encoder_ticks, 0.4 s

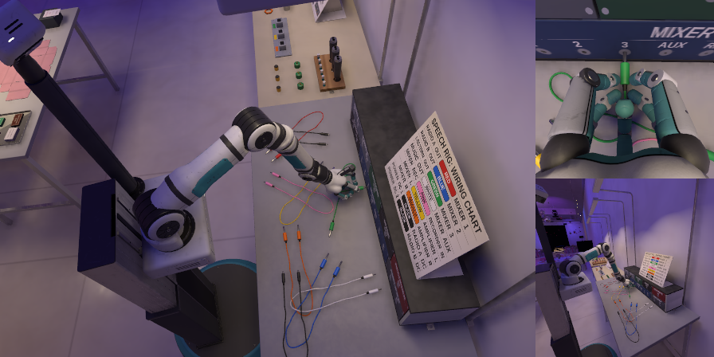R joints -21 67 93 -131 26 -58, 708 162 890, 66 -10 -74, -68 -49 -54, 23, tips 0 -25 147, 24 -8 147, 7 10 144, 12 -17 93, -13 -4 144. Torso joints 876. Base. Camera 366 -547 2225, 2 54 -84, 97 -22 -13
1807,2810,3107,554,2348,1385,23,0,-25,147,24,-8,147,7,10,144,12,-17,93,-13,-4,144,876,0,0,2048

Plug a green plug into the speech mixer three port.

1807,2811,3106,554,2348,1385,16,0,-25,147,24,-8,148,-2,-2,136,12,-17,93,2,1,136,876,0,0,2048
